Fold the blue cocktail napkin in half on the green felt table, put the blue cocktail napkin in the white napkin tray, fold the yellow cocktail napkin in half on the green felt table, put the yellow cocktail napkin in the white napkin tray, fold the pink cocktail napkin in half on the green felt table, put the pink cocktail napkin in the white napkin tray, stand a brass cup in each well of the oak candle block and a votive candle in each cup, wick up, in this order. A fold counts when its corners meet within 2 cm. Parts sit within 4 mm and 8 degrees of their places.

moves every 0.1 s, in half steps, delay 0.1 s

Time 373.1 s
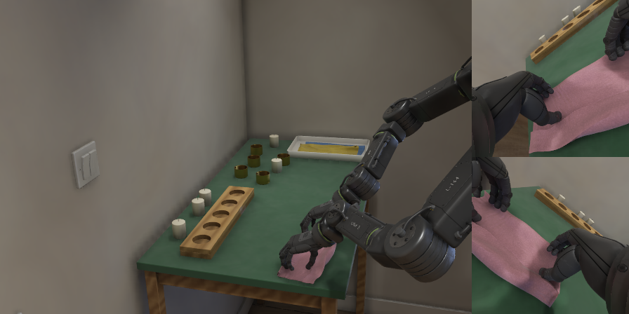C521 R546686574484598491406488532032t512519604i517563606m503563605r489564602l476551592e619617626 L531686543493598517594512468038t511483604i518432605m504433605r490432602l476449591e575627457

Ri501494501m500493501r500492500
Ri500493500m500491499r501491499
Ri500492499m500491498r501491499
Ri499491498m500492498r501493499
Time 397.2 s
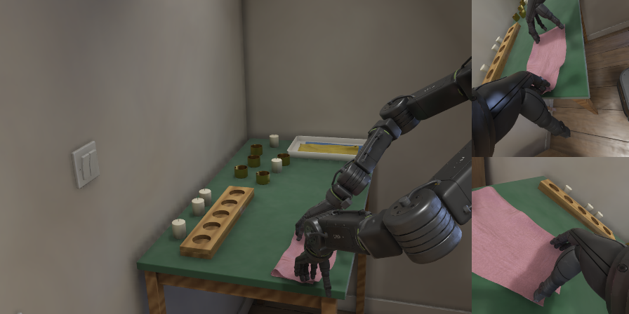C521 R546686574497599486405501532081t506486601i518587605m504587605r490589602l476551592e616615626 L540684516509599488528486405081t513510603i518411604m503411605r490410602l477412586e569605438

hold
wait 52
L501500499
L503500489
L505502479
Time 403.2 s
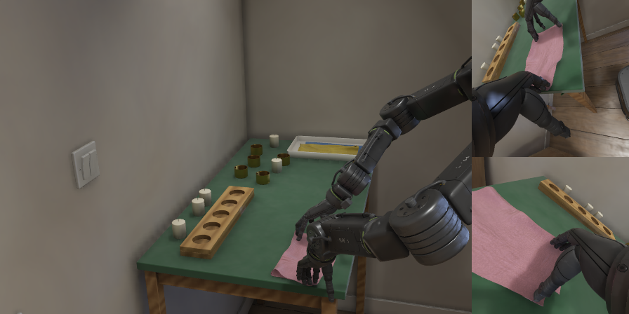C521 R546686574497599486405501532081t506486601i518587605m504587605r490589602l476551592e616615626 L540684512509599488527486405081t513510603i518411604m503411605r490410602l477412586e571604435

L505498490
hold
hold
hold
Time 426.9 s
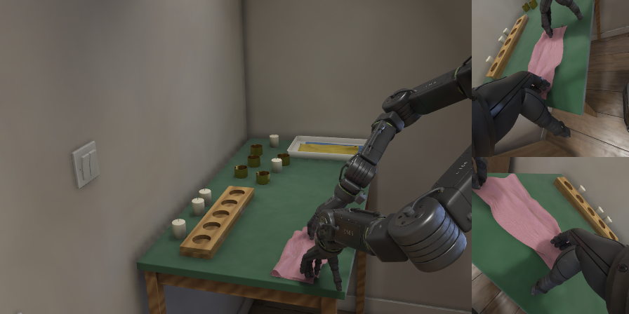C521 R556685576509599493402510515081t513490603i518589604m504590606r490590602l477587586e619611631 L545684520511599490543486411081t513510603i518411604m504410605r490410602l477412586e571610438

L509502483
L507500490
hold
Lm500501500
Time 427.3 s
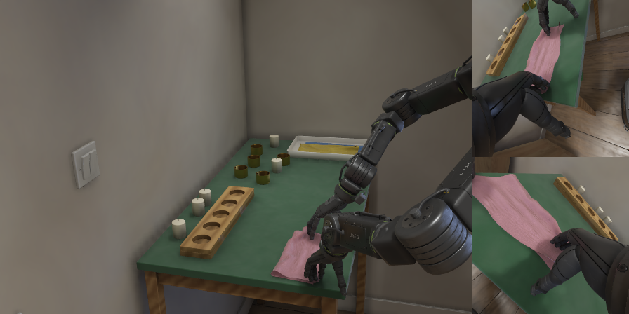C521 R556685576509599493402510515081t513490603i518589604m503590606r490590602l477587586e619611631 L547685517511599490543486411081t513510603i518411604m504410605r490410602l477412586e573609435

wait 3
Lm499501500
L501500501
Rm499502499 L500500503
Lm500501500
hold
hold
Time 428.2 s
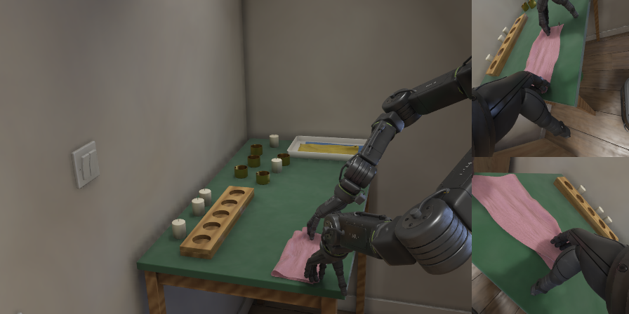C521 R556685576509599493402510515081t513490603i518589604m503590605r490590602l477587586e619611631 L547685517511599490543486411081t513510603i518411604m503411605r490410602l477412586e573609435

hold
hold
L503502500m500499500
Rm500501501
L503504500
Lm500499501
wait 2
Lm500498500
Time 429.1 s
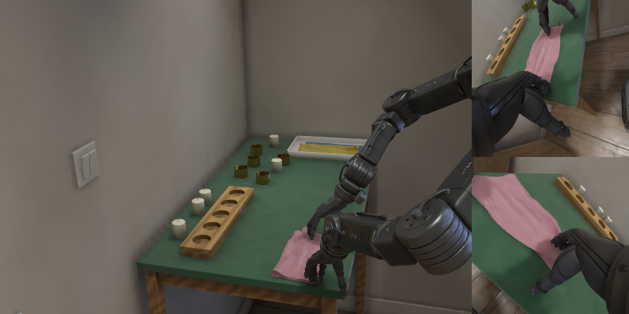C521 R556685576509599493402510515081t513490603i518589604m504590605r490590602l477587586e619611631 L547685517511599490543486411081t513510603i518411604m503411606r490410602l477412586e573609435

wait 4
R504496502499502499500m499501500 Lm500497500
R506492500499504496500
R506492500
hold
Rm501499500
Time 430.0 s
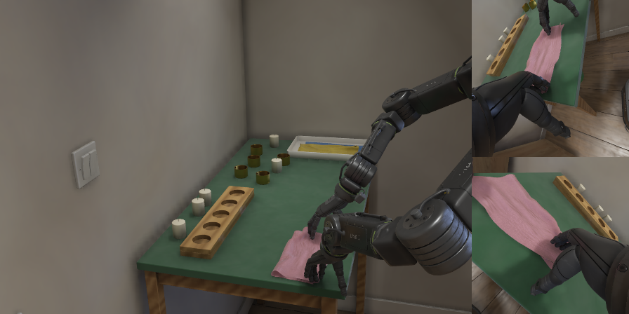C521 R556684576510599493402511517081t513490603i518589604m503591605r490590602l477587586e619611631 L546685517511599490543487411081t513510603i518411604m503411606r490410602l477412586e573609435

hold
R501498501 Lm500496499
hold
hold
Lm500496500
hold
hold
Lm500495500
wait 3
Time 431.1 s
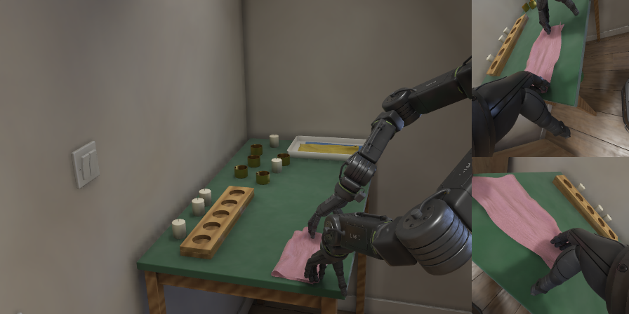C521 R556684577510599493402512517081t513490603i518589604m504590605r490590602l477587586e619610632 L547685517511599490543486411081t513510603i518411604m503410605r490410602l477412586e573609435

Lm500495499
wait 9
Lm499495499
hold
hold
hold
Lm500495499
hold
hold
Lm500496500
hold
hold
Lm499497500
hold
Lm500498500
hold
hold
hold
Lm500498500
hold
Lm499499500
Lm499499501
hold
hold
L501504499m500499500
hold
hold
hold
hold
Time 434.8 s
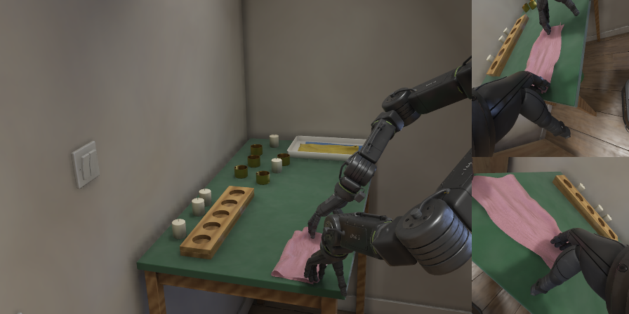C521 R556684577510599493402512517081t513490603i518589604m504590605r490590602l477587586e619610632 L546685517511599490543487411081t513510603i518411604m503410605r490410602l477412586e573609435

Lm499500500
hold
hold
hold
hold
hold
hold
hold
Lm500501500
hold
hold
hold
Lm499501501
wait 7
Lm500502501
hold
hold
hold
R510498505500506500500
R518496508500510497500
R526496511499512496500
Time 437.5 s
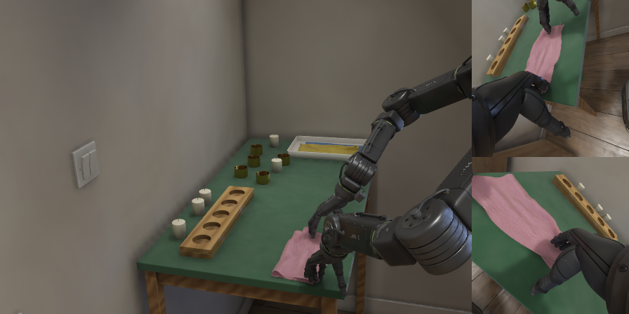C521 R557684577510599493402512518081t513490603i518589604m504590605r490590602l477587586e619610632 L546685517511599490543487411081t513510603i518411604m504410605r490410602l477412586e573609435

R529496508499510496500
R531498507 Lm499502501
R531500504500504500500
R531504501
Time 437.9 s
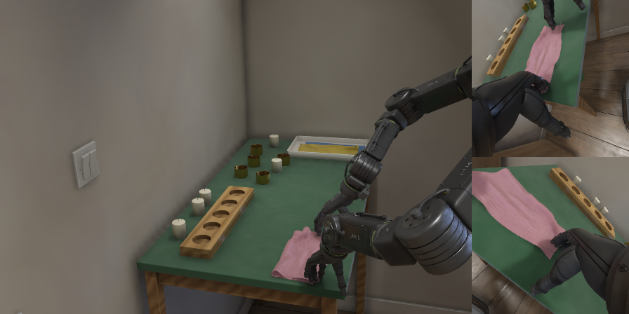C521 R562684578512599491404514523081t513490603i518589604m504590605r490590602l477587586e622611633 L546685517511599490543487411081t513510603i518411604m503410605r490410602l477412586e573609435

R531504498
R530504497
R527502497
R521502497
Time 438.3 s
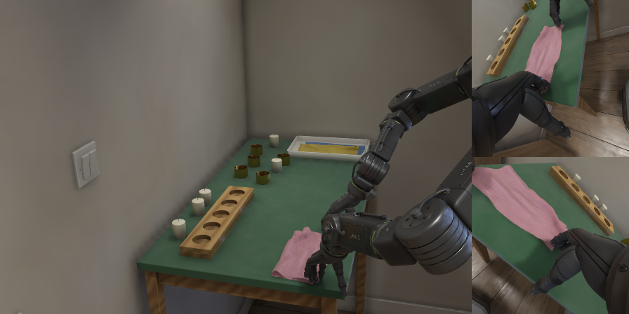C521 R566684578511599491404513524081t513490603i518589604m504590605r490590602l477587586e625611635 L546685517511599490543487411081t513510603i518411604m503410605r490410602l477412586e573609435

R517502498
R510500499
hold
hold
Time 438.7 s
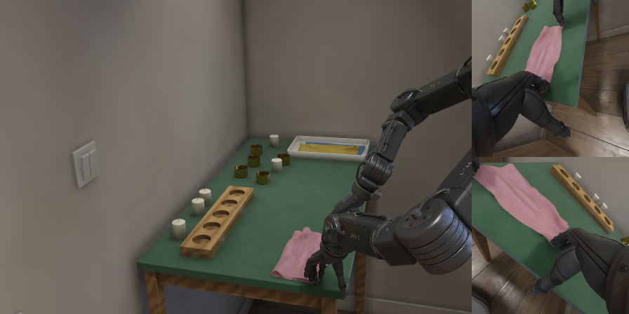C521 R569685578512599491404513524081t513490603i518589604m504590605r490590602l477587586e627612635 L546685517511599490543487411081t513510603i518411604m503410605r490410602l477412586e573609435

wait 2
R501500499
hold
R501504499
R503504500
R503506500
Lm500502500
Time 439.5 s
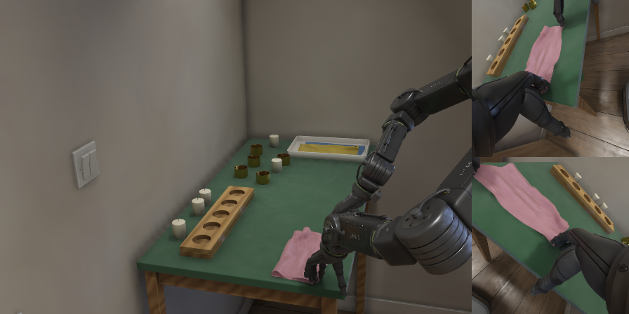C521 R569685578511599492404513524081t513490603i518589604m504590605r490590602l477587586e627612635 L546685517511599490543487411081t513510603i518411604m503410605r490410602l477412586e573609435

hold
hold
hold
hold
Rm499499500
hold
Rm499499501 Lm500502501
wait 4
R503504500 Lm499503501
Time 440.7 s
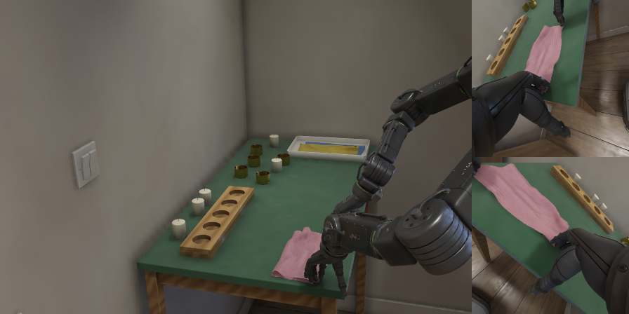C521 R569685578511599492404512524081t513490603i518589604m503590605r490590602l477587586e627612635 L546685517511599490543487411081t513510603i518411604m503410605r490410602l477412586e573609435

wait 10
Rm500499501 Lm500503502
hold
hold
Lm500503501
hold
Rm499498501 Lm500503500
hold
hold
hold
hold
R503502500499500496500 L504500496
R503498500499500493500 L506498492496498498500
R508498500 L511498485
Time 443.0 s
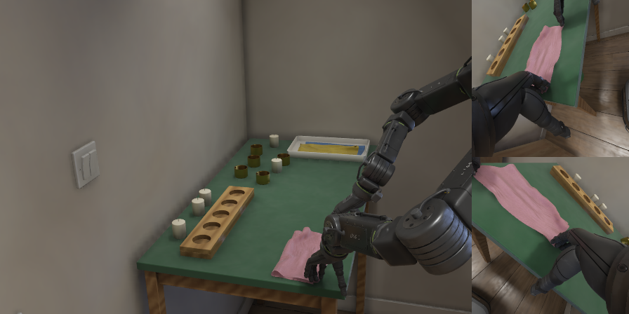C521 R569685578511599492404513524081t513490603i518589604m503590606r490590602l477587586e627612635 L547685517511599490543487411081t513510603i518411604m503411605r490410602l477412586e573609435

R514498498m500498500 L512498481
R514492498 L513492482
R511484498 L513484488500498500500m499501500
R504476499m501500500 L510478493
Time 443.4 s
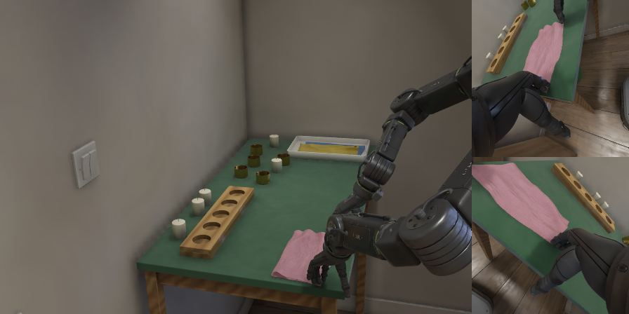C521 R570684577513599491404515524081t513490603i518589604m503588606r490590602l477587586e627612636 L548684514511599489544485411081t513510603i518411604m503413606r490410602l477412586e574608433

R503474500m500501500 L506474497500496500500m500498499
R501474499 L504472499500496500500
R503474500 L501472499500496500500
R503480500 L503480500
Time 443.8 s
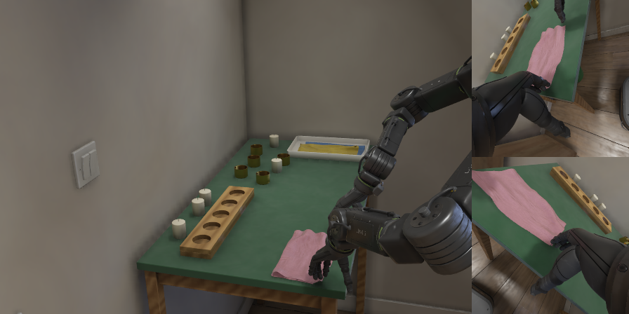C521 R571680577514599491404515524081t513490603i518589604m503589606r490590602l477587586e627611637 L549680513511599489546485412081t513510603i518411604m503411605r490410602l477412586e575606431

L503488500500498500500
hold
hold
hold
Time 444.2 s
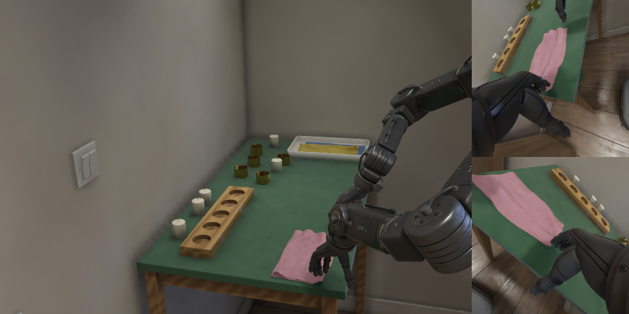C521 R571678577514599491404515524081t513490603i518589604m503589606r490590602l477587586e627610637 L549678513512599489547485413081t513510603i518411604m503411605r490410602l477412586e575605430

hold
R489484502503502503500t500503501i500497501r500499500l500499501 L490484512500488503500t500497501i500504501m500502500r500501500l500501500
R476468506505502506500t500512502i500489502m500494500r500493500l500495503 L476468524503478506500t500488501i500509501m500507500r500507500l500505503
R463456510507502507500t500517501i500484501m500489499r500488500l500491505 L467456535502470509500t500484501i500514501m500513500r500512500l500508504
R457456510507504507500i500487500m500489499r500488500l500491504e472478496 L463456539504466510500t500486500i500512500m500513500r500511500
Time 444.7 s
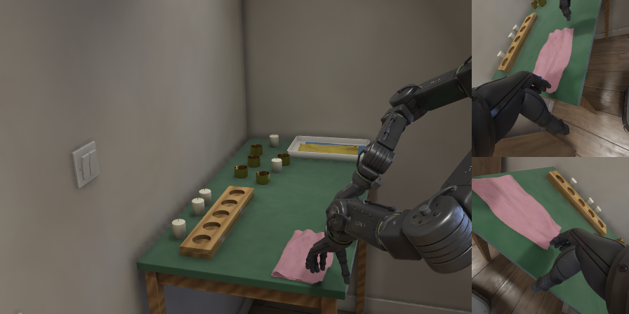C521 R568675578512599493404513525075t513497604i518582606m503586606r490585602l477584588e626609637 L547675516511599491553486416074t513503604i518418605m503415605r490414602l476415587e574606431

R453458511507504507500t500511500i500490500m500488500r500488500l500491503 L459458541504464510500t500488500i500511500m500512500r500511500l500507503
R450462511507504507500i500490500m500487500r500488500l500491501 L457462542504464510500t500494500i500511500m500512500r500512500l500508502
R447466511507504507500t500508500i500495500m500488500r500489500 L454466542504464510500t500493500i500505500m500510500r500511500l500510502
R446470512507504507500i500495500m500495500r500495500l500495500 L454472545502464509500t500495500i500505500m500505500r500505500
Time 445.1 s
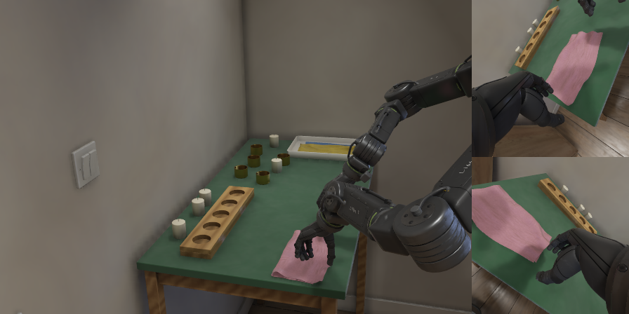C521 R560669580508600496404509527046t513510605i518567606m503570605r490569602l477571592e622606637 L539669522507600494570491429045t513489604i518433606m503432605r490430602l477426591e572608436

R443476512504504507500t500500499i500499500m500499500r500497500l500496500 L453476546502464509500t500497500i500502500m500499500r500504500l500507500
R441480513504504507500t500506499i500494499m500499500 L450482546504464507500t501488498i500508499m500502499
R436484513t500501500i500499500m500498500 L447484549504464507500t500499500i500501500m500501500e475516564
R434486514503504506500t500506500i500497500 L444486549504464507500t500492499i500505499m500504500
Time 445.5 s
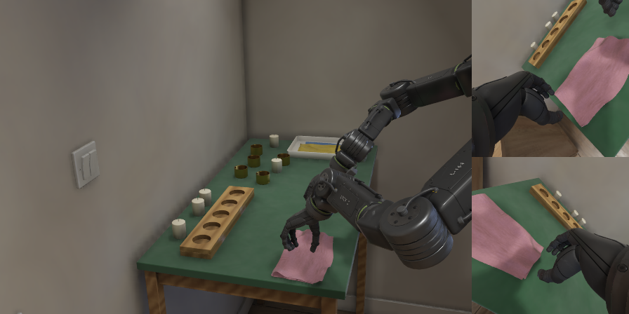C521 R550665582504600499405504530036t513515604i518562605m503566605r490565602l477566592e618604634 L531665530504600497583495444032t513481604i518438605m503435605r490435602l477434592e569611444

R434488514501504507500t500499500i500502500m500498500e470490479 L446488547501466507500t499505501i500497500m500501501
R437490512501504507500t500498500i500501500e470490479 L450490543503470506500i500498500
R447492511 L457494536501476504500
R460496507501502504500 L466496528501480504500
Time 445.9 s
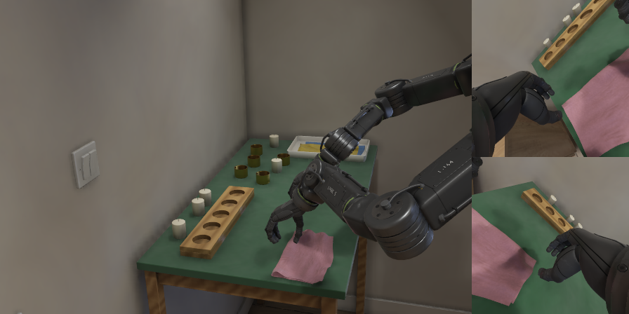C521 R539663584501600500405501532035t513516604i518563605m503564605r490565602l477566592e613603631 L522663538502600499592498461035t512484604i518437605m503436605r490435602l477434592e565614455

R477496505 L481498518
hold
hold
hold
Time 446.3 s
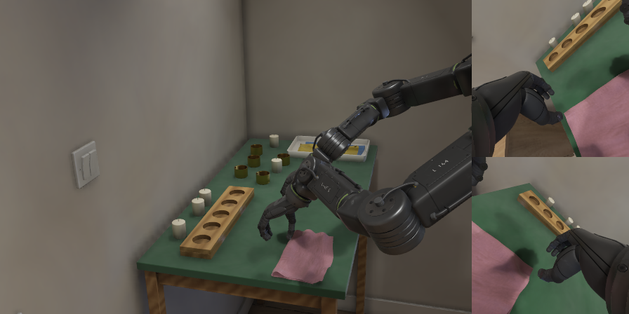C521 R535663585500600500405500532036t513515604i518564605m503564605r490565602l477566592e611602629 L518663541500600500595499468036t512485605i518437605m503436606r490435602l477434592e564615461

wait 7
L501498499
hold
hold
hold
L517504504500500497500
L532512508499500493500
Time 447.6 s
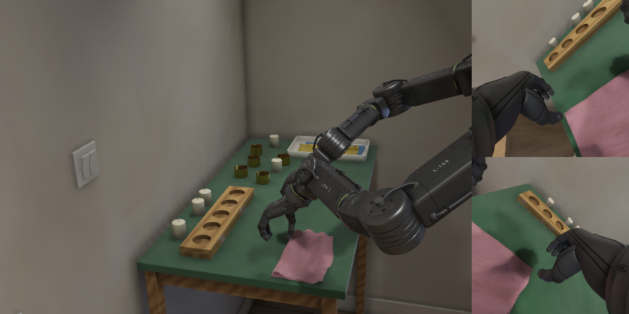C521 R535663585500600500405500532036t513515604i518564605m503564605r490565602l477566592e611602629 L518663541500600500595500467036t512485605i518437605m503436606r490435602l477434592e564615461

L552526515496500487500
L564540520495500483500
L567554520495500483500
L562564517495500486500
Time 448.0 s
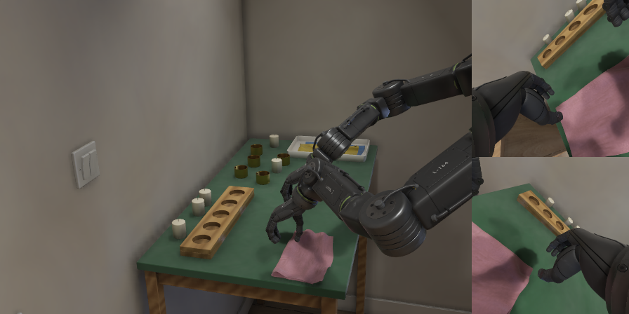C521 R535663585500600500405500532036t513515604i518564605m503564605r490565602l477566592e611602629 L525667543506600498594494468036t512485605i518437605m503436606r490435602l477434592e565617462

L548572513496500490500
L534572507
L522564504e514520515
L511550500
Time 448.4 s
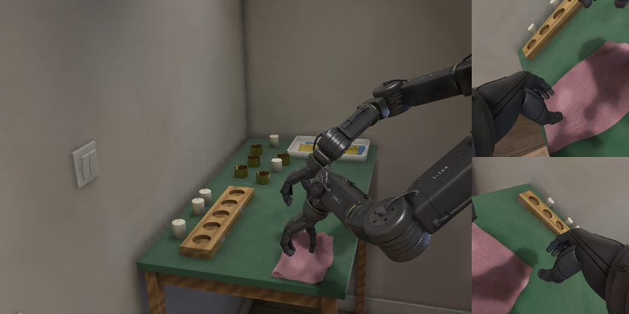C521 R535663585500600500405500532036t513515604i518564605m503564605r490565602l477566592e611602629 L533678545513599496594486468036t512485605i518437605m503436606r490435602l477434592e568622466

L506530500
hold
hold
hold
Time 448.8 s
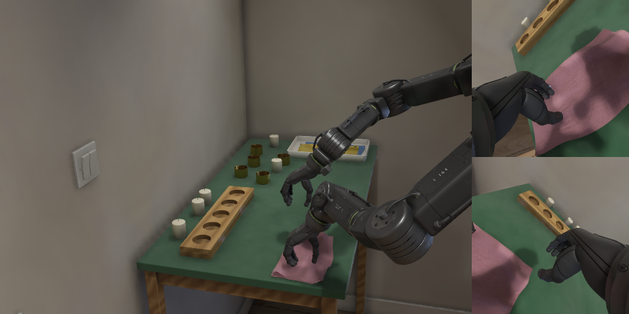C521 R535663585500600500405500532036t513515604i518564605m503564605r490565602l477566592e611602629 L534685545513599496594486468036t512485605i518437605m503436606r490435602l477434592e569624467

hold
hold
hold
L503498497
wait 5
L501500499
hold
L501502499
hold
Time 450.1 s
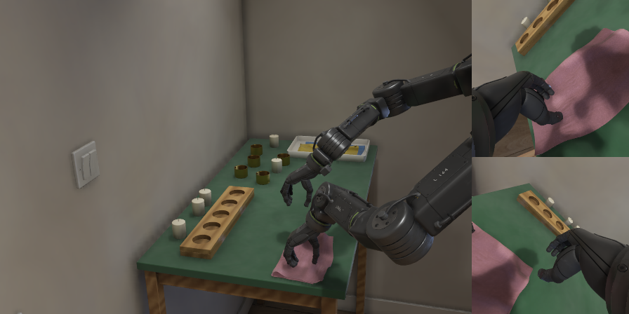C521 R535663585500600500405500532036t513515604i518564605m503564605r490565602l477566592e611602629 L535685545513599496594486468036t512485605i518437605m503436606r490435602l477434592e570624467

L503502500
L503502500
hold
L504502499
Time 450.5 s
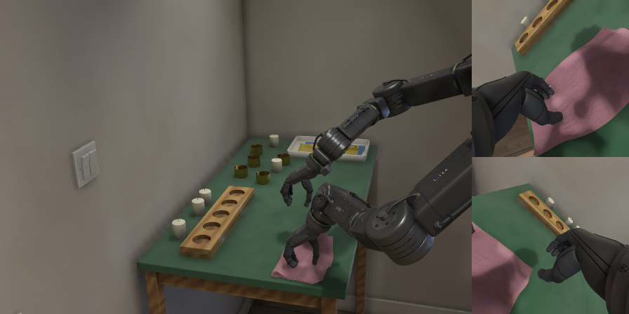C521 R535663585500600500405500532036t513515604i518564605m503564605r490565602l477566592e611602629 L535686545513599496594486468036t512485605i518437605m503436606r490435602l477434592e570624467

L501502499
hold
L497502500
L496502501
L491502502m500499500
L490500504
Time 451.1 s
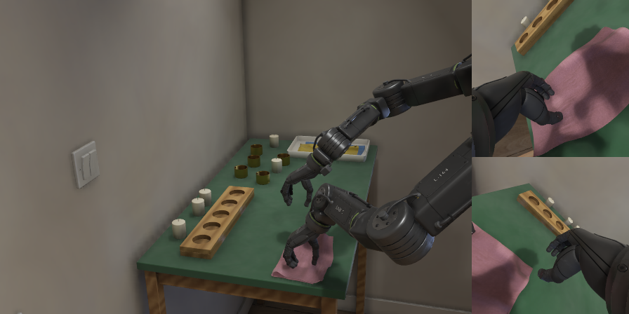C521 R535663585500600500405500532036t513515604i518564605m503564605r490565602l477566592e611602629 L534686545513599496594486468035t512485605i518438605m503438605r490435602l477434592e570624467

L487502504i500498501
L489502502i500497501m500497500
L491502502i500496501
Li500494501m500497501
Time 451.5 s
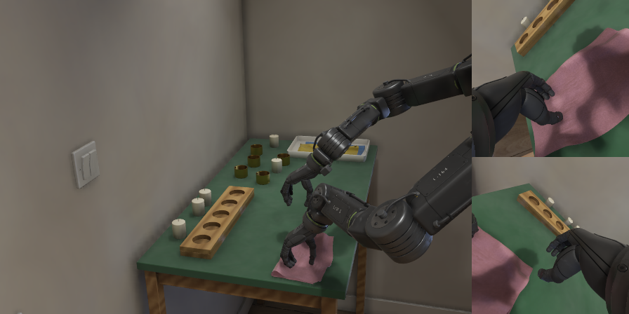C521 R535663585500600500405500532036t513515604i518564605m503564605r490565602l477566592e611602629 L532686546513599496594486468034t512485605i517440605m503437605r490435602l477434592e569624468

L497500500
Li500493501
hold
Li501493500
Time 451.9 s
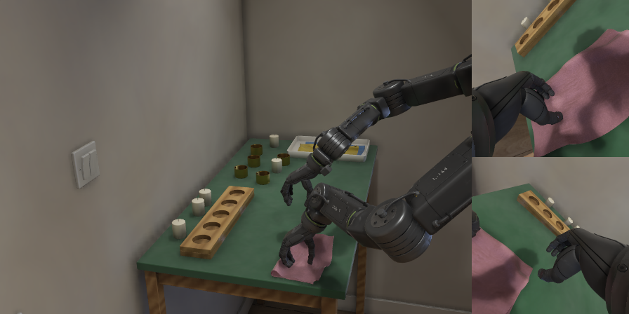C521 R535663585500600500405500532036t513515604i518564605m503564605r490565602l477566592e611602629 L532686546513599496594486468035t512485605i517438605m503436605r490435602l477434592e569624469

hold
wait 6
Li500497501
L499502501
L496502504
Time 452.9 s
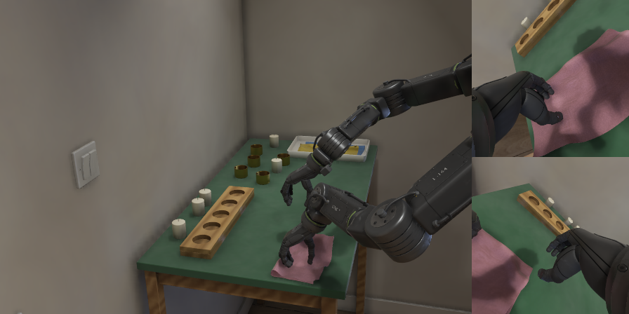C521 R535663585500600500405500532036t513515604i518564605m503564605r490565602l477566592e611602629 L532686546513599496594486468037t512485605i518435605m503436605r490435602l477434592e569624469

L495502507i500497500
L495502507i500497500m501500500
L497500506
hold
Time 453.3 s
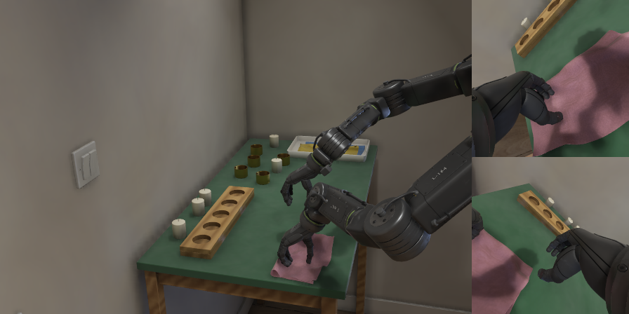C521 R535663585500600500405500532036t513515604i518564605m503564605r490565602l477566592e611602629 L531686547513599496594486468036t512485605i517437605m504436605r490435602l477434592e569624470

hold
R501498499 Lm499499500
hold
Lm499500500
hold
L501498499
L501490499
L501476499
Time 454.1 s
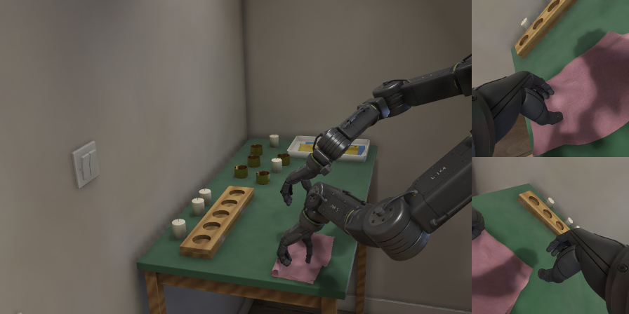C521 R534663585500600500405500532036t513515604i518564605m503564605r490565602l477566592e611602629 L531686548513599496594486468037t512485605i518435605m503436605r490435602l477434592e569624470

L499454499i500501500
L496434496501500501500i500502500
L484426488503500506500
L468426477502500511500i500502500
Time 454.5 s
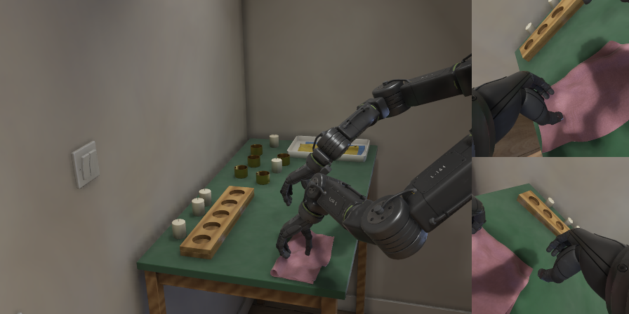C521 R534663585500600500405500532036t513515604i518564605m503564605r490565602l477566592e611602629 L530678547513599496594487468037t512485605i518435606m503436605r490435602l477434592e568622469

L459438470505500514500
L453450467504500516500
L457462471505500514500
L464472476504500513500
